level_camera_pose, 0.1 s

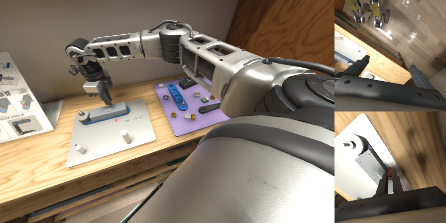R -261 364 369, 0 100 1, 1 -1 100, 13. L -404 80 -92, 0 100 0, -74 0 -67, 110. Base. Head -42 50. Camera 433, 0 77 64, 100 0 0
R435591342500600501501499600013 L399520227500600500426500433110 B500500500 E500500

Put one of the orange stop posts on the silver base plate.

R435591342500600501501499600000
